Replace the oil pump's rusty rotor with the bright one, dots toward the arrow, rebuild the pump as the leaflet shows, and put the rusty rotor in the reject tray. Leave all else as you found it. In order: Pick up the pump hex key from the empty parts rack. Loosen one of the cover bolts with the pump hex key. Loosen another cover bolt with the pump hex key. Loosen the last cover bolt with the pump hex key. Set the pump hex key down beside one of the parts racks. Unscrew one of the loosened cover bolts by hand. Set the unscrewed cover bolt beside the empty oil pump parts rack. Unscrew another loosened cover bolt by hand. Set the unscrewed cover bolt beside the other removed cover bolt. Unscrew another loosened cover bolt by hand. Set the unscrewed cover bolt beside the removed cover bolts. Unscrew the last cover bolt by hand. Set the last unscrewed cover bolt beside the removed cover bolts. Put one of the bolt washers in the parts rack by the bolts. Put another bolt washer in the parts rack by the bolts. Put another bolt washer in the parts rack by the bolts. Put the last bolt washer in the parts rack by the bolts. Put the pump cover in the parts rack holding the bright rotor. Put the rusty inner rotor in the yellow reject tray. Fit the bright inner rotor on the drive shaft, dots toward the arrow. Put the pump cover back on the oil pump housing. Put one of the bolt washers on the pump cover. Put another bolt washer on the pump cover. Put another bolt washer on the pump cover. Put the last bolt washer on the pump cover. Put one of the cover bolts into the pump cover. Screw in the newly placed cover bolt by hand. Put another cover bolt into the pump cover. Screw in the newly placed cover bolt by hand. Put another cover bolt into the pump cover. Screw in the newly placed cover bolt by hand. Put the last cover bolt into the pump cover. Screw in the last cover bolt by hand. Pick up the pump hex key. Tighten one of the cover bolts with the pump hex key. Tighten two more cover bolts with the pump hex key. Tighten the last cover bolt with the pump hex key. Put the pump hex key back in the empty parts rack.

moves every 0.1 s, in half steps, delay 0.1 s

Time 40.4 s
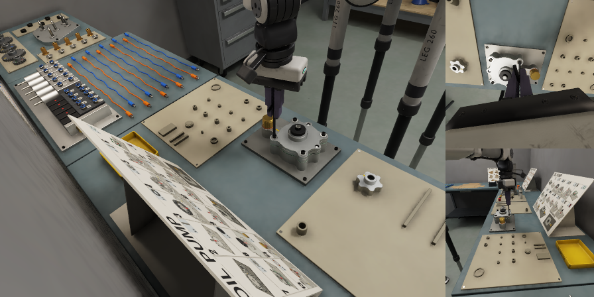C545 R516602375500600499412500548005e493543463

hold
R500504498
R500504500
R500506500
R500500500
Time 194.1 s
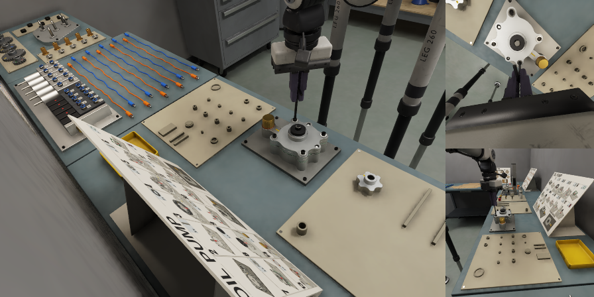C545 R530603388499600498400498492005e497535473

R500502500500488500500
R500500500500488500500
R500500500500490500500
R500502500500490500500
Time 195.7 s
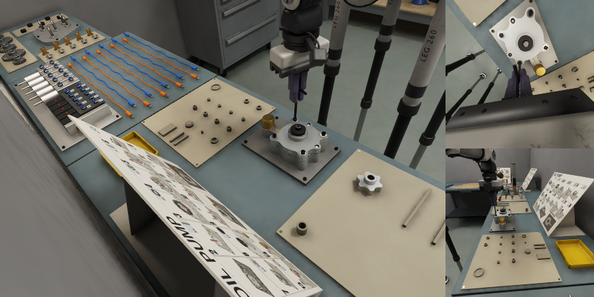C545 R530604388500600498409499458005e496539473

hold
hold
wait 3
R500502500
R500504500
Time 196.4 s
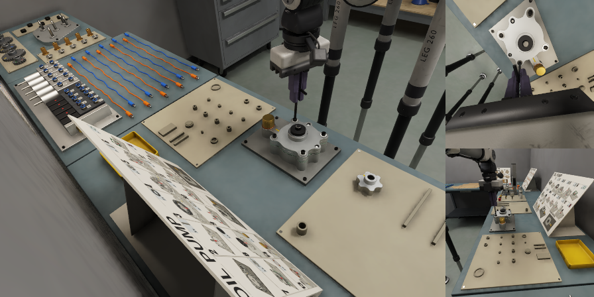C545 R530604388500600498408499460005e496539473

R500506500
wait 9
R500506500
hold
R500508500
R500508500500492500500
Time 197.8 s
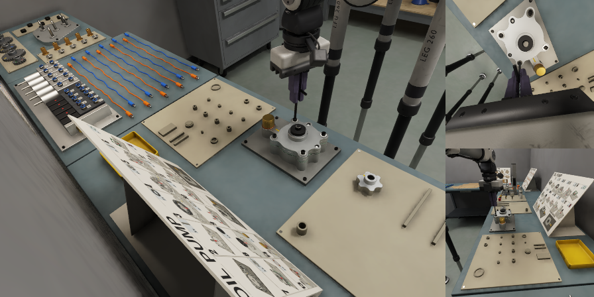C545 R530604388499600498408499460005e496539473

R500508500500478500500
R498508500500468498500
R498508500500466498500
R500506500500466500500
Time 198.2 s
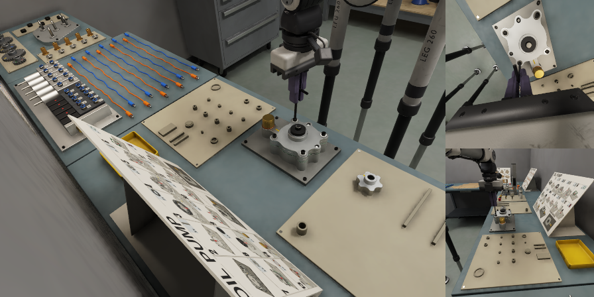C545 R530604388501600498416499445005e496541473

R502508500500464502500
R500508500500464500500
R502506500500464500500
R500506500500464500500
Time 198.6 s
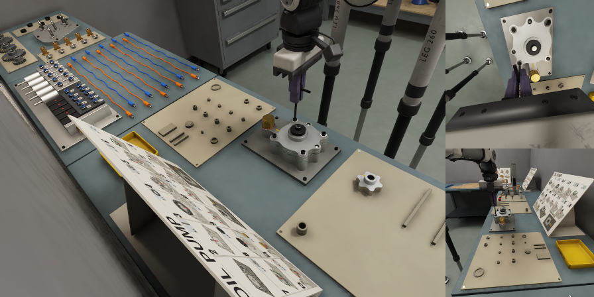C545 R530604388501600498433499426005e495543473

R500508500500464500500
R500508500500464498500
R500508500500464500500
R502506500500464500500
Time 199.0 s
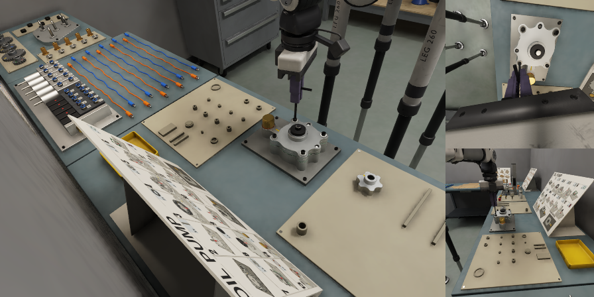C545 R530604388501600498454499411005e494546473

R502506500500464500500
R500508500500464498500
R500508500500464498500
R502508500500464500500
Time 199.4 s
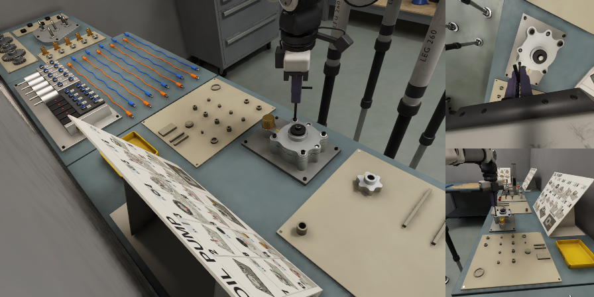C545 R530604388502600498479498402005e494548473

R502508500500464500500
R500508500500464498500
R500506500500464498500
R502508502500464500500
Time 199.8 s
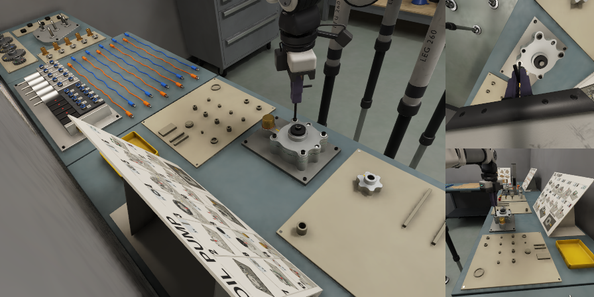C545 R530604388502600498505498400005e493550472

R500508502500464500500
R498508502500464498500
R500506500502464498500
R500508500502466500500
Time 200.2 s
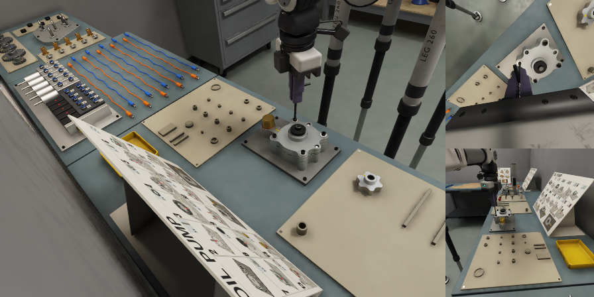C545 R530604388502600498531498405005e493553472

R500508502500466500500
R500508500500464500500
R500508500502464500500
R500506500502464500500
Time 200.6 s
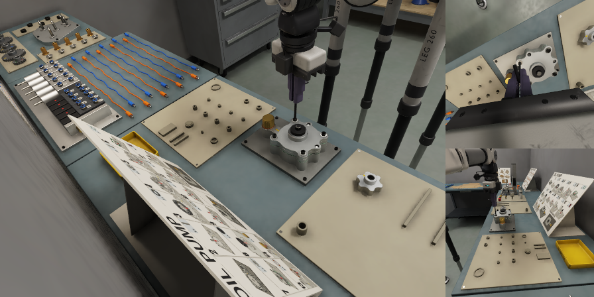C545 R530604388502600499555498416005e493554471

R500508500500464500500
R500508500500464500500
R500508500500464500500
R500502500500476500500
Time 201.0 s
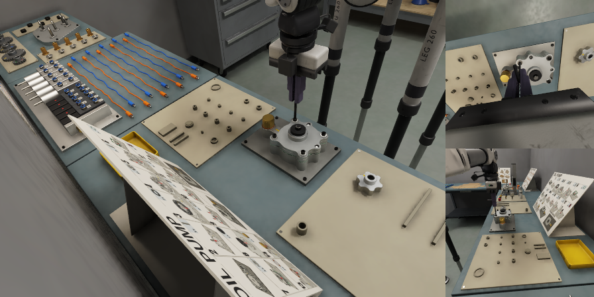C545 R530604388502600500575498434005e492556471

R500498500500494500500
R500498500500504500500
R500498500500508500500
R500498500500506500500
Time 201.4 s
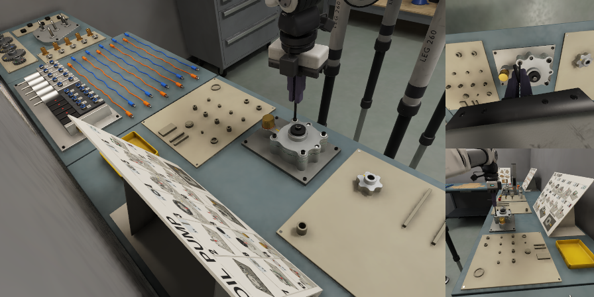C545 R530604388502600500578498437005e492557470

R500500500
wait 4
R500498500
R500496500
R500494500
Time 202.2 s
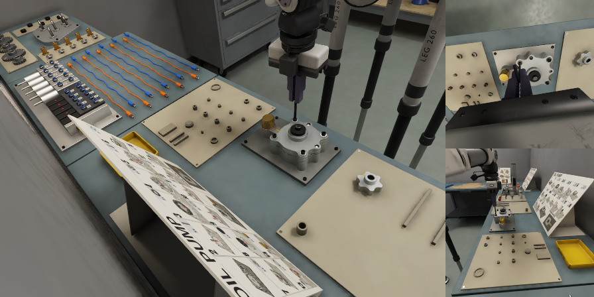C545 R530604388502600500576498435005e492557470

R500492500
R500490500
R502488500
hold
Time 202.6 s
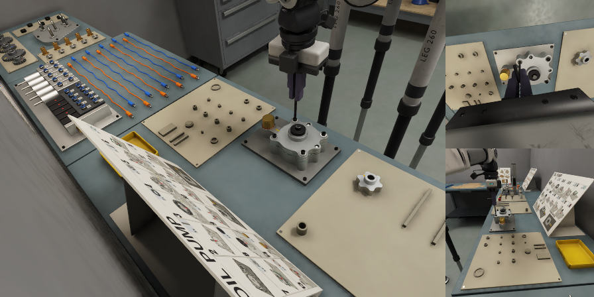C545 R530602388502600500576498435005e492556470

R500498500
hold
hold
R500484496502502500500
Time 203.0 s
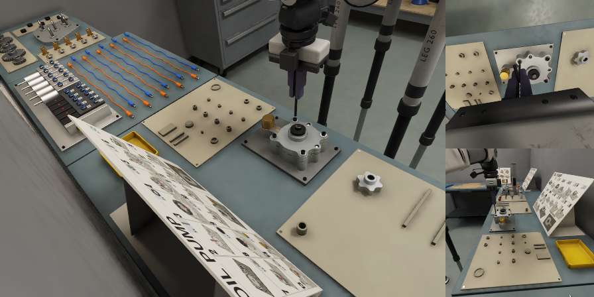C545 R530601388502600500576498435005e492555470

R500468490502502502500
R499466470500504504500
R496476450498504504500
R493488428498504504500
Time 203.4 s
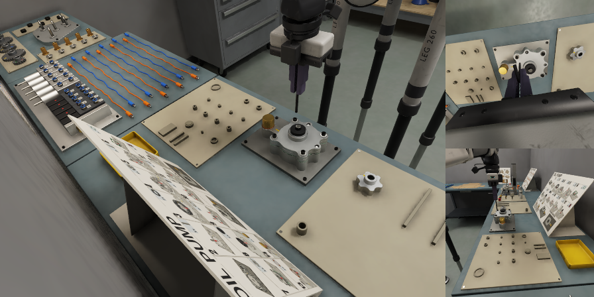C545 R530595384500600500575500434005e492551466

R493498412498504504500
R495504406496506504500
R495506406
R493506406496504502500
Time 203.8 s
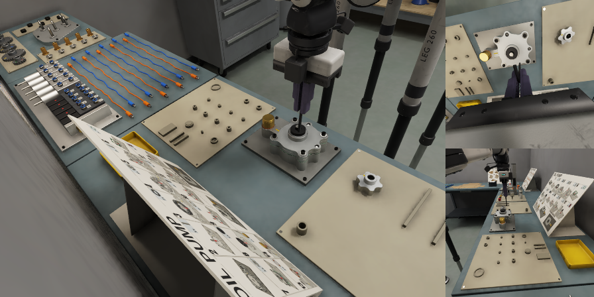C545 R529594367498600499573501431005e491548449

R493506408494506504500
R491508410494506504500
R489514410496506504500
R489530416494506504500
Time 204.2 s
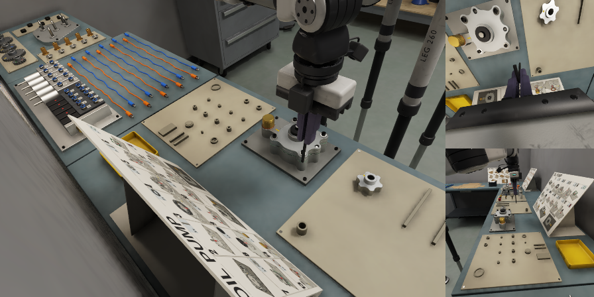C545 R527596345496600497570501428005e494547432

R493544422494504506500
R493546430494504506500
R492542438494504504500
R492534452494504504500
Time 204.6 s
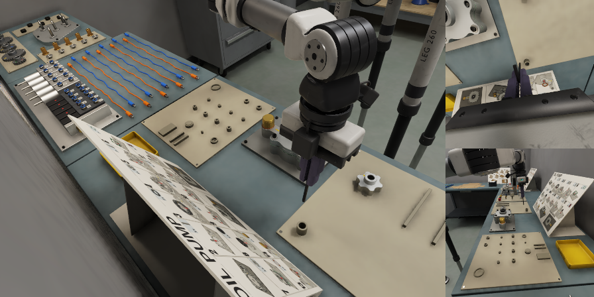C545 R525605329492599494567501426005e497550418

R495526466496504504500
R497514482
R500504496498500500500
hold
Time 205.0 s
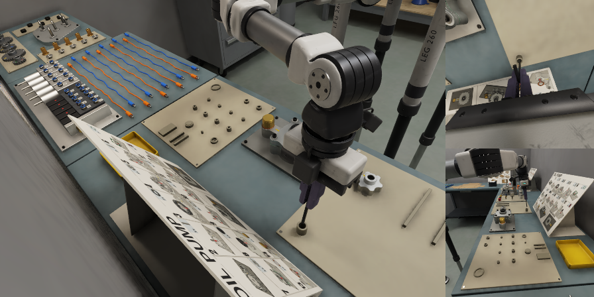C545 R524609322490599492565501424005e500553412

hold
hold
R500502500
R502504502498500502500
R502506504496500504500
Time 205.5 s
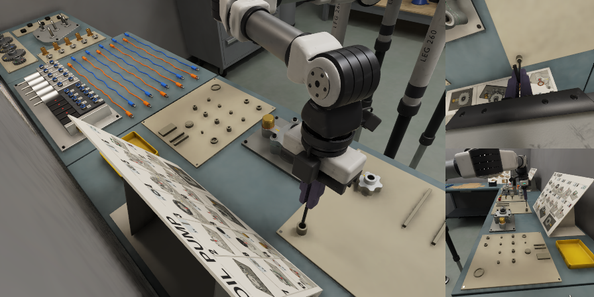C545 R524609323490599491565500424005e499553413

R504506504496500506500
R504508504496500506500
R502510504496498504500
R500510504494498504500
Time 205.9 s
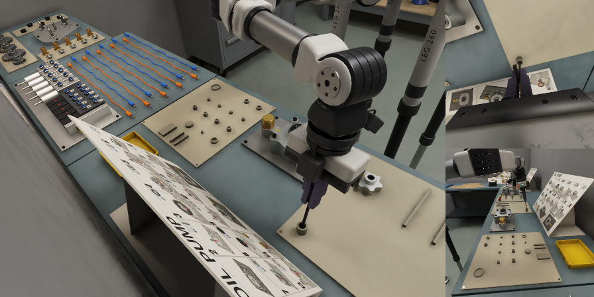C545 R525611324486598488566501424005e499553414

R504510504494500506500
R504510502496500506500
R504510502496500504500
R502510502496500504500
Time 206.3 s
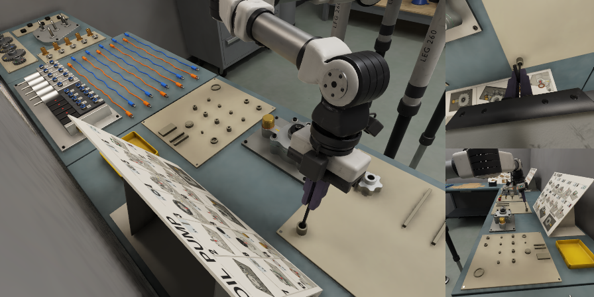C545 R526613324482597485566500425005e498553415

R500510502496500504500
R498510500496500504500
R498512500496500504500
R500512500496500504500
